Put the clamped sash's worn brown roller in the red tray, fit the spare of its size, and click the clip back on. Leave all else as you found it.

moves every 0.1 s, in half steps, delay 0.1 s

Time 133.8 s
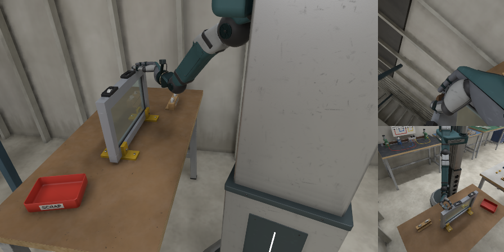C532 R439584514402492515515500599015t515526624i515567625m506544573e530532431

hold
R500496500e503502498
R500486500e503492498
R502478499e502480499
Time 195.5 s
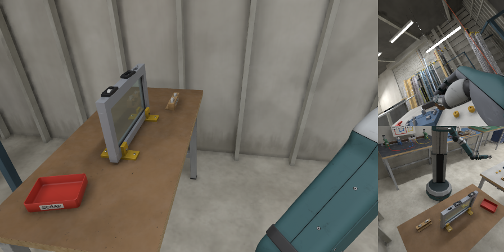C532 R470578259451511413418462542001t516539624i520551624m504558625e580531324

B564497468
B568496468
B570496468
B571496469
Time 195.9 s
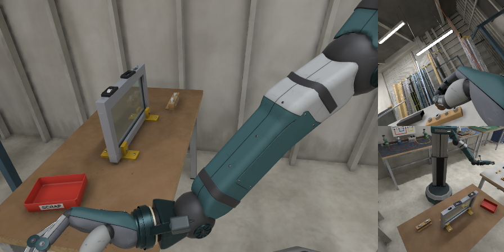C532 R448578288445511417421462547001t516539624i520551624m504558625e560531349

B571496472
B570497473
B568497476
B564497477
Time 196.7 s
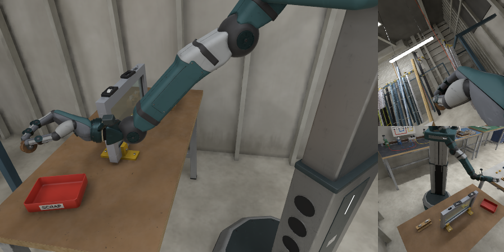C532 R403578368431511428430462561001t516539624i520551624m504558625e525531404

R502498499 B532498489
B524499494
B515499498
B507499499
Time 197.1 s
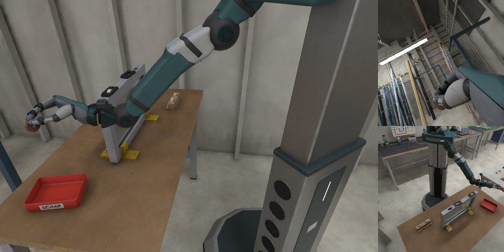C532 R394578387429511431433462563001t516539624i520551624m504558625e518531419

hold
hold
hold
hold
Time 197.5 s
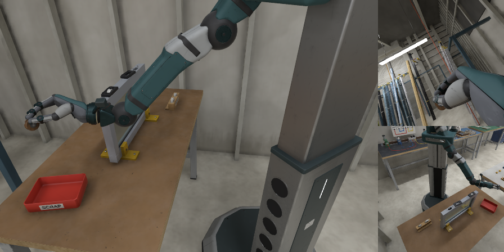C532 R393577389429511431433462563001t516539624i520551624m504558625e517531421

R499510498501500494500 B500500500
R499518498501500492500
R497520500502500489500
R498522501502500489500
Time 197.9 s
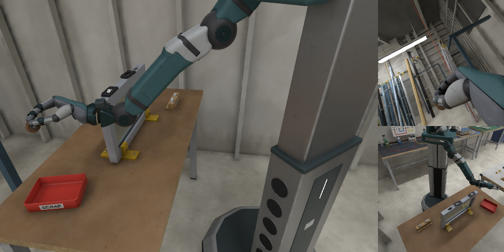C532 R393580389429513431431463563001t516539624i520551624m504558625e517531421

R500524500502500489500
R498520501502500489500
R498520501502500489500
R500522500502500489500
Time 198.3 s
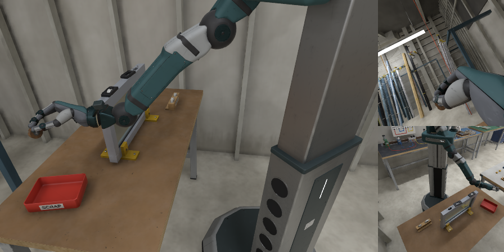C532 R393584389430519431429468563001t516539624i520551624m504558625e517531421

R500522500502500489500
R501522502503500490500
R501512502503500493500t497509497i501500500m500494498
hold
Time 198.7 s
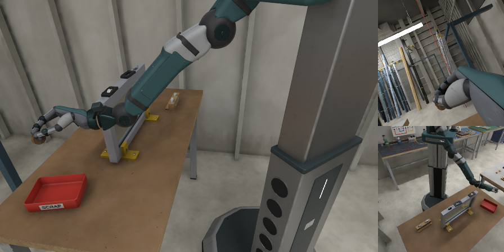C532 R393589389432526431426473562001t516539624i520551624m504558625e516530420

hold
hold
R500500500
hold
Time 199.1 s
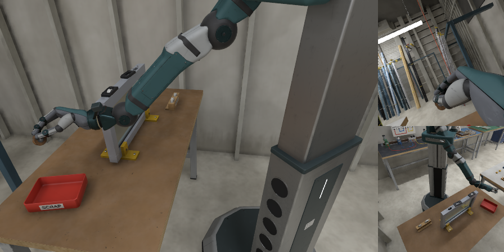C532 R393590389433528431426474562001t516539624i521551624m503559626e517531421

R500502500e497500500
R500510500e497508500
R500520500e500520500
R500532500e500534500
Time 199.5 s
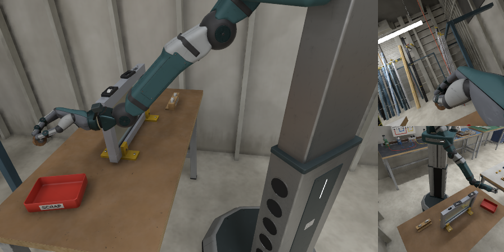C532 R393590389433527431426474562001t516539624i521551624m503559626e516531421

R500500500e506508501
Re500484500
hold
hold
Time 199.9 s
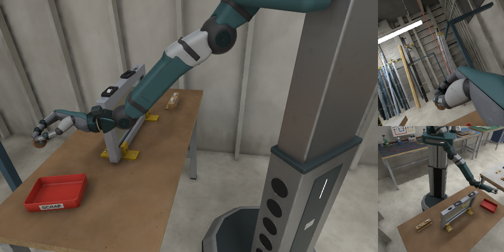C532 R392592389433527431426474562001t515539624i521551624m503559626e517533421

hold
hold
R503504500t498504498i500501500m501495498e500506500
R501518502e500520500
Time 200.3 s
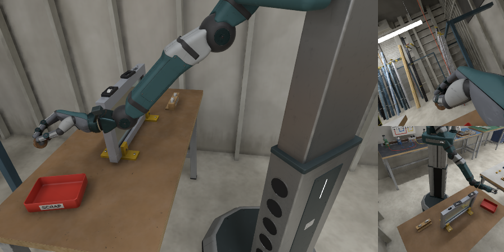C532 R393592389433528431426474562001t515539624i521551624m503559626e516533421

R500532500t499505498i500500499e500534500
R497538500m501496498e502540499
R500530500e502534499
R500514500e500518500
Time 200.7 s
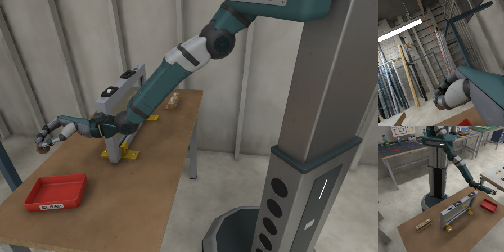C532 R393598389433528431426474562002t516538624i521551624m504559626e516538421

hold
hold
hold
hold
R501504502e500504500
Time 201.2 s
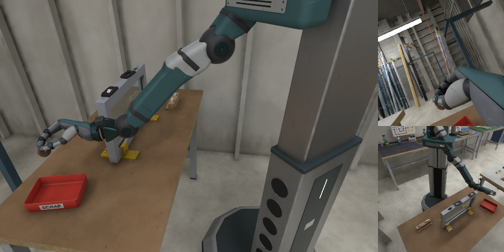C532 R393600389433527431426474562002t516538624i521552623m504559625e516541421

R501516502e500516500
R500530500e500532500
R499536498e502540499
R500532500e502536499
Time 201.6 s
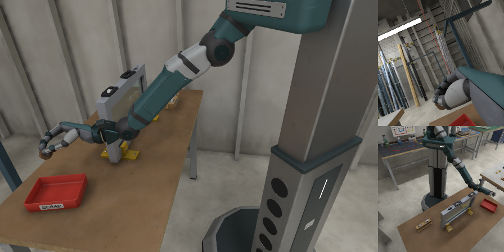C532 R393603389433528431426474562002t516538624i521552623m504559625e516544421

R500518500e500520500
hold
hold
hold
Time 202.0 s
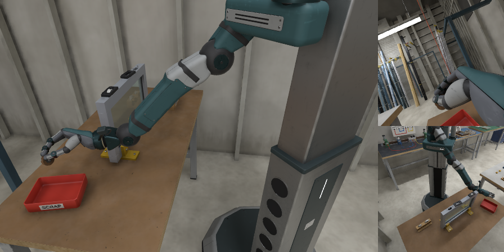C532 R393608389433527431426474562002t516538624i521552623m504559625e517549421

hold
R501502502e500502500
R501512502e500514500
R500528500e500528500
R500538500e500540500
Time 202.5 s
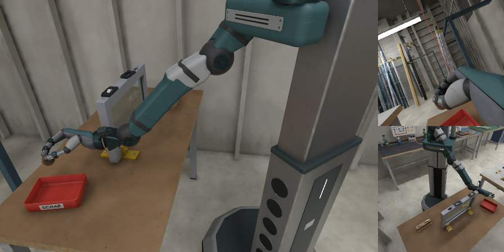C532 R393609389433528431426474562002t516538624i521552623m504559625e516549421

R500534500e502538499
R500520500e500524500
R500506500e500508500
hold
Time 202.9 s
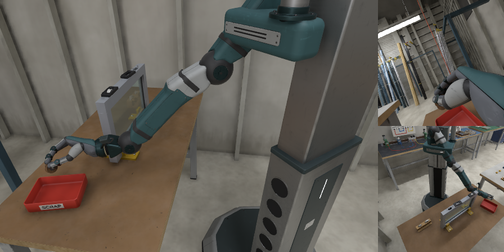C532 R393616389433528431426474562002t516538624i521552623m504559625e517557421

hold
hold
R500502500
R500500500
hold
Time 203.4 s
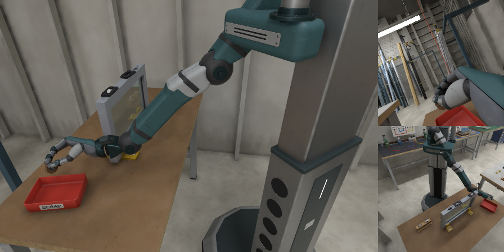C532 R393616389433528431426474562002t516538624i521552623m504559625e516556420

hold
hold
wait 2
R501504502t500505499i500500501e503508500
R501516502e503520500
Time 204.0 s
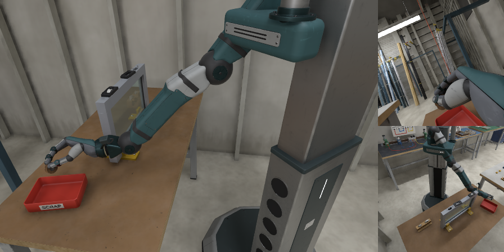C532 R393616389433528431426474562002t516538624i521552623m504559625e516556421

R500530500e503532500
R499530498e500534500
R499518498t499506498i499499499m500495498e500522500
Rt499507498i499498499
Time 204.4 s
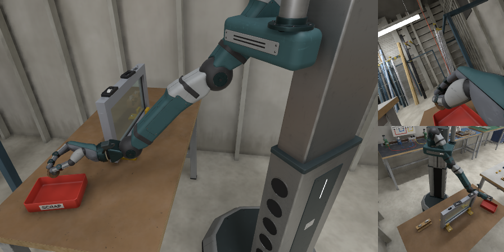C532 R393621389433528431426474562002t517539625i521552625m504559625e517562421

Rt499508497i500497499m500494498
R501500502i500497499
Rt498508497
hold
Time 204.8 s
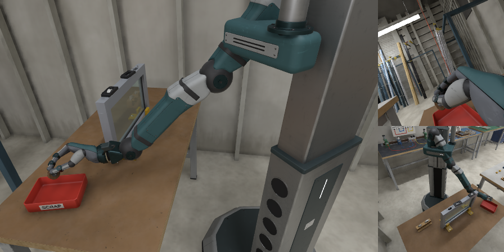C532 R393622389433527431426474562001t517539624i521551624m504558625e517563421

R500506500e500506500
R500518500e500518500
R500528500e500530500
R500530500e503532500
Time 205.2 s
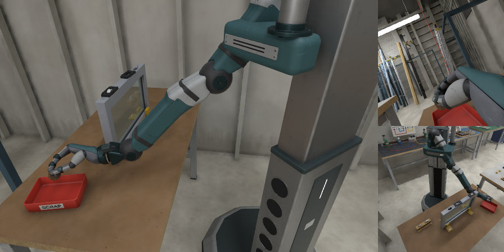C532 R393624389433528431426474562000t516539624i521551624m504558625e516564421

R500520500e500522500
Re500506500
hold
hold
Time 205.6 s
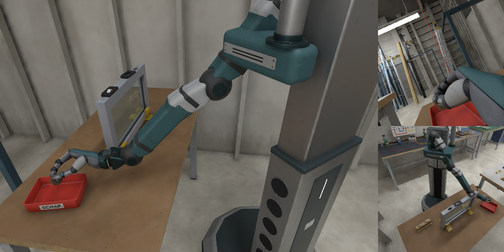C532 R393628389433527431426474562000t516539624i521551624m504558625e517569421

hold
hold
R500510500e500512500
R500524500e500526500
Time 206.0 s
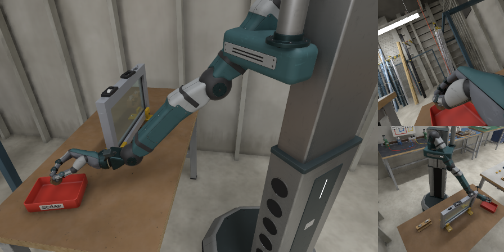C532 R393628389433528431426474562000t516539624i521551624m504558625e516569421

R500532500e503534500
R500526500e503528500
hold
hold
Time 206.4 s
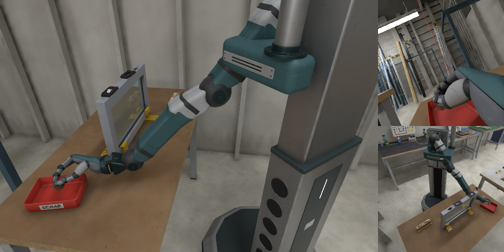C532 R393634389433528431426474562000t516539624i521551624m504558625e517574421

hold
hold
hold
R500506500t497507498i500497499e500506500
R500518500e500518500
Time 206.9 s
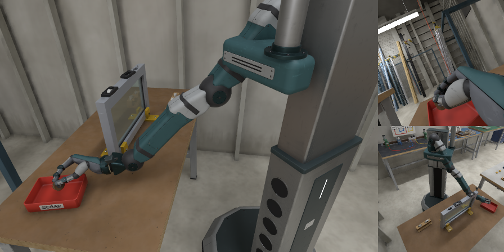C532 R393634389433528431426474562000t516539624i521551624m504558625e517575421

R500530500e500530500
R500530500e500532500
R500518500e501522502
hold
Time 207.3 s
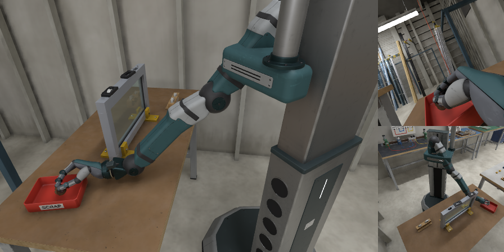C532 R393640389433528431426474562000t516539625i521549623m504558626e516580421

hold
Rt499507498
Rt499504499i500499500m500497499
Rt500499500i500501500m500501500
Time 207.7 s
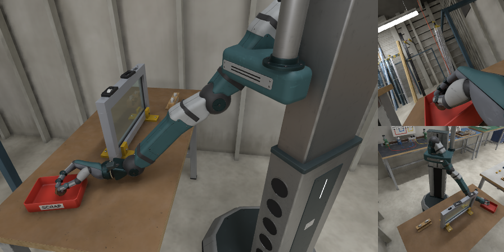C532 R393640389433527431426474562000t516539625i521549623m504558626e517581421

Rt500498500i500503500m500502500
Rt500496500i500505500m500504500
Rt500488499i500514501m500511499
Rt500487500i500516502m500511500
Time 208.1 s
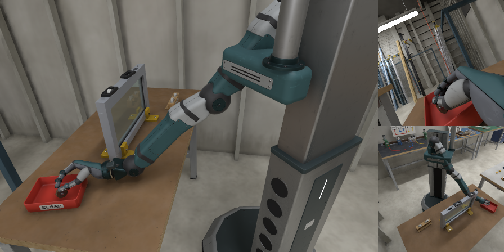C532 R393640389433528431426474562007t516535625i521553623m504562626e517581421

Rt500491500i500513502m501506500
Ri500507501
Rm500499500
Rm500499500
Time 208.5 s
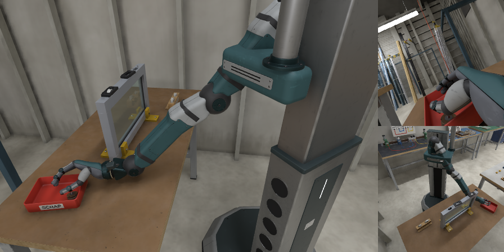C532 R393640389433528431426474562030t516524625i521568626m504570625e517581421

Ri500501500
hold
hold
hold
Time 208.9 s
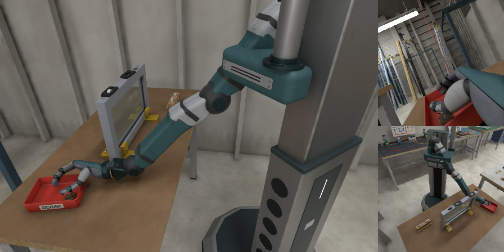C532 R393640389433528431426474562030t516524625i521569626m504569625e517581421

R500490500e500490500
R500476500e500476500
R501468502e500466500
R503472500e500470500
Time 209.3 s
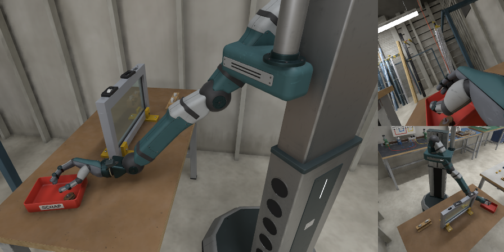C532 R392638389433528431426474562030t516524625i521569626m504569625e517578421

hold
R500498500
hold
hold
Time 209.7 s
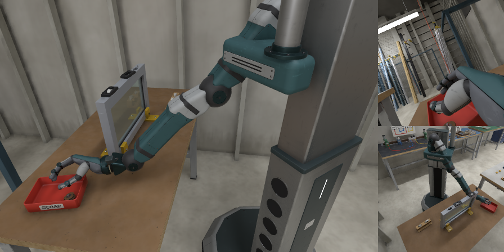C532 R393634389433528431426474562030t516524625i521569626m504569625e517574421

hold
R500498500
R500490500e500490500
R500476500e500474500
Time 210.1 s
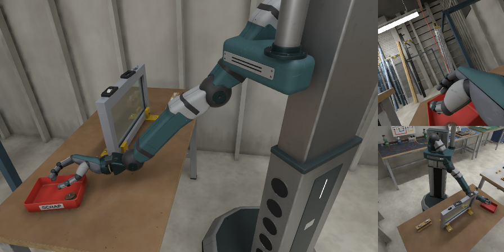C532 R393634389433528431426474562030t516524625i521569626m504569625e517575421

R500466500e500466500
R503472500e500470500
hold
hold
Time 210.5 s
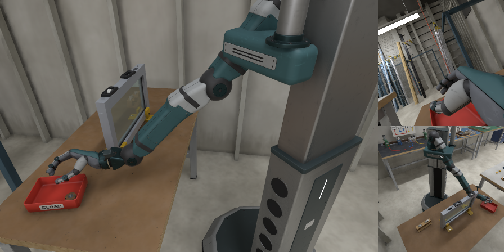C532 R393628389433527431426474562030t516524625i521569626m504569625e517569421

hold
hold
R500498500
hold
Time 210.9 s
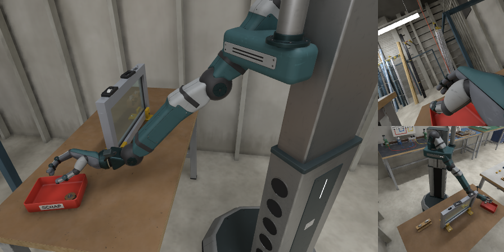C532 R393628389433528431426474562030t516524625i521569626m504569625e517569421

R500500500497500500500
R501498502489500498500
R501496502485502496500
R501498502483502497500
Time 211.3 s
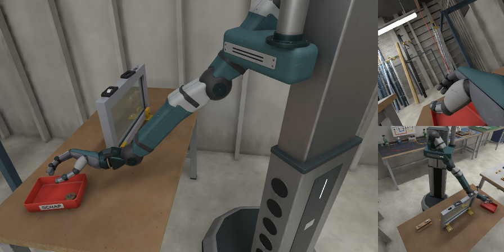C532 R393628389433525431426477563030t516524625i521569626m504569625e517569421

R501496502483502497500
R500496503482502496500
R501498502482502496500
R501496502483502497500
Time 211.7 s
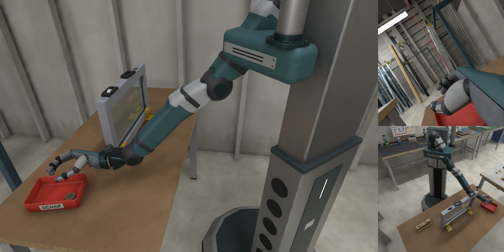C532 R393627389433518428426487566030t516524625i521569626m504569625e517569421

R500498503486502498500
R500498503489500498500
R500498500492500499500
hold
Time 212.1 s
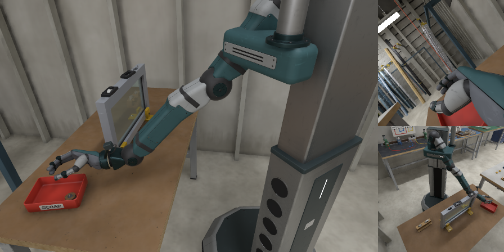C532 R393626390432511427426496568030t516524625i521569626m504569625e517569421

hold
R500500500500500500500
Rt500497500i500505501m500497498
Rt499487502i498516502m500485488
Rt500475501i496526501m501478472
Rt500472499i495526498m502479457
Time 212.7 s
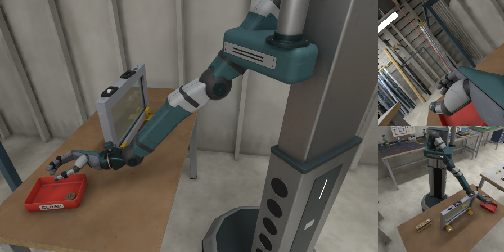C532 R393626390432511427426497568035t515520625i521576627m504564621e516568421

Rt500476497i496520496
Rm501497482
Rm500499494
Rm500501495
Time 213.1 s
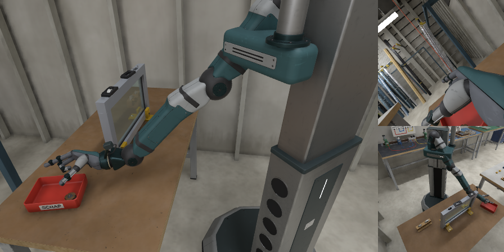C532 R393626390432511427426497568069t515490624i516604624m506543579e516568421

hold
B497500498
B490500495
R500498500 B481500491
